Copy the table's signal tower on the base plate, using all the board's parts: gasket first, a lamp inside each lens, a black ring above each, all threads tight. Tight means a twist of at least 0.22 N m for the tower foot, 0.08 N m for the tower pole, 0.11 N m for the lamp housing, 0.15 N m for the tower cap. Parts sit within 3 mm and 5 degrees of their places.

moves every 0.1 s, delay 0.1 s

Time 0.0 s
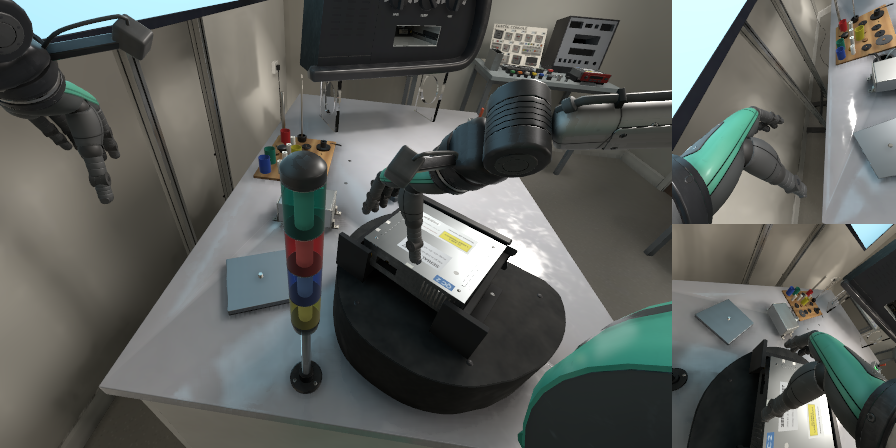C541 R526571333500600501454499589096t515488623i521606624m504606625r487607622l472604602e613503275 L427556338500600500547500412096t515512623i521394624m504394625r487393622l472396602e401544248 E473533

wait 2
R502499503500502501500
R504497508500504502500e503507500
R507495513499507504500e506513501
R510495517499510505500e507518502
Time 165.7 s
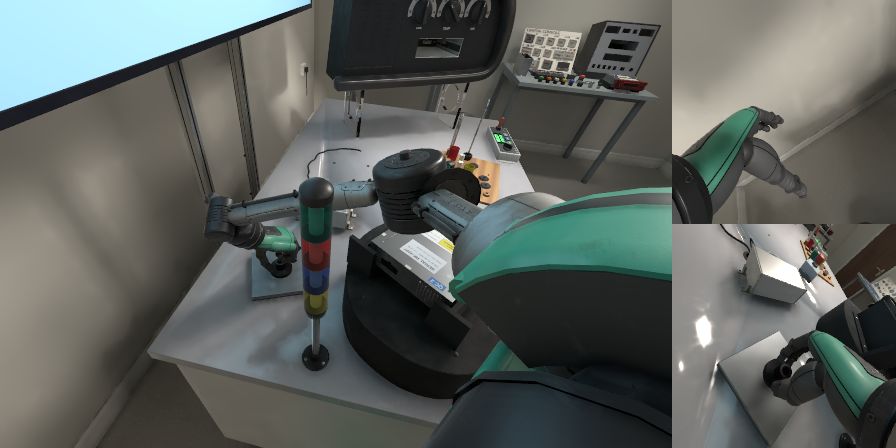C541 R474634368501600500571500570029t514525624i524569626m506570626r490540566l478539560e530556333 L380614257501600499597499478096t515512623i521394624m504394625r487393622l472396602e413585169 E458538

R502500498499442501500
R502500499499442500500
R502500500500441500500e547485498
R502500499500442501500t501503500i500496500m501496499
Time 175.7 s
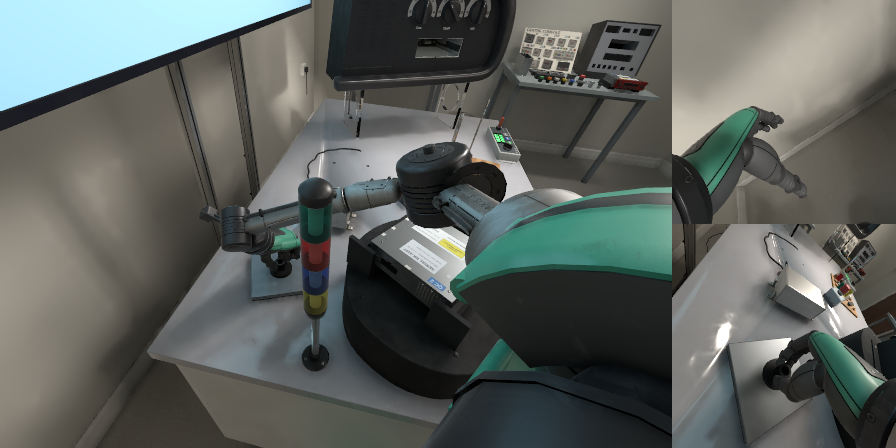C541 R474635368501600500553499585014t516534623i524562625m506565624r490540560l479540554e538554334 L380614257501600499597499478096t515512623i521394624m504394625r487393622l472396602e412585168 E458538

R500499500500508500500e492499500
R500499500500518500500t500522491m500487495r500501498l500501498
R500499500500524500500
R500499500500526500500t503526488i498487495m500485494
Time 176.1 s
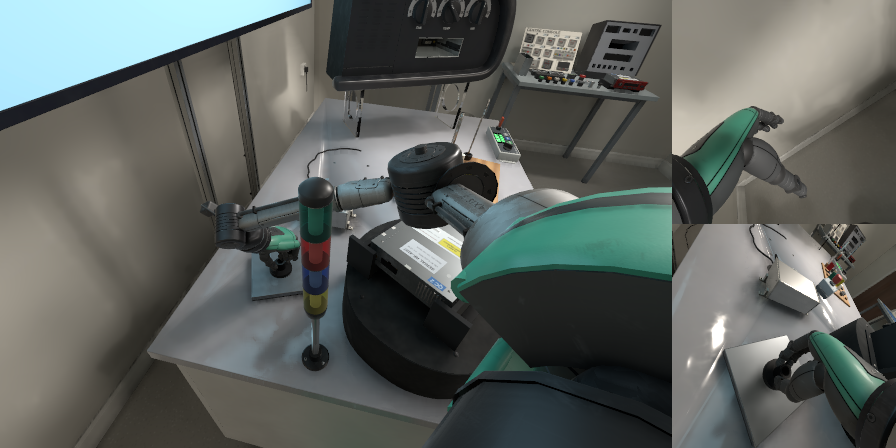C541 R474635368500600500569499572014t513534623i523561625m506566625r490541557l479541552e534555334 L380614257501600499597499478096t515512623i521394624m504394625r487393622l472396602e412585168 E458538

R500499500500526500500t506530485i498486494m499482492r499501499l500501499
R500499499500525500500t508534483i497485494m499480491
R501499499500518500500r500501499
R501499498t509535482i497485494m498476489r500501499
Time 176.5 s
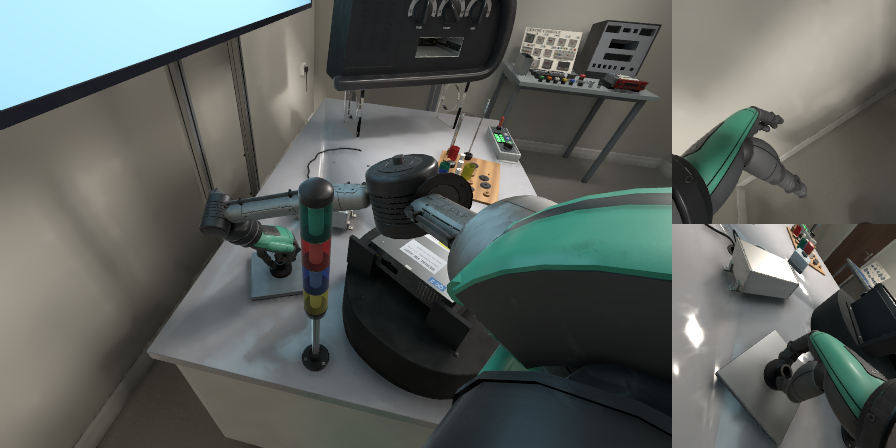C541 R474635369500600500588500547012t510535623i523558624m508566625r490542556l478542551e527558331 L381614257501600499597499478096t515512623i521394624m504394625r487393622l472396602e413585168 E458538

hold
hold
R501499497499507500500t512536482i497486495
R501499497499513500500e491500498
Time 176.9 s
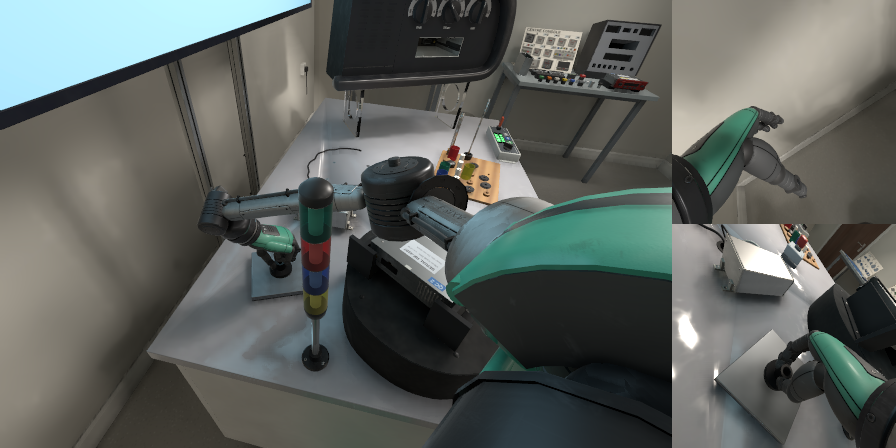C541 R474635369500600500590500543012t510535623i524557624m509566625r490542556l478542551e526558331 L380614257501600499597499478096t515512623i521394624m504394625r487393622l472396602e412585168 E458538

R501499497500510500500
R501499497500504500500t513535481m496474488r500501500
hold
hold
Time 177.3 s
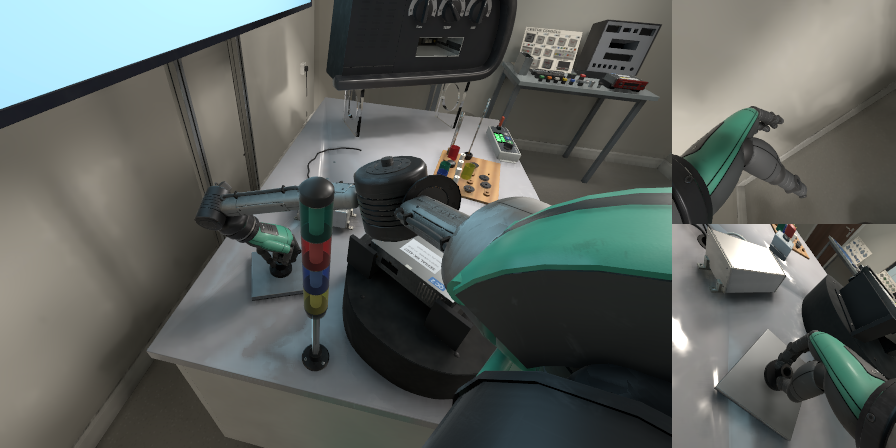C541 R474634369500600500594500535011t511535623i523557624m505566625r490543556l478542551e524558330 L381614257501600499597499478096t515512623i521394624m504394625r487393622l472396602e413585168 E458538

hold
Rt509528488i498490496m501481492
Rt503510497i499497499m501493498
Rt499499500i500501500m500501500
Rt499499500i500501500
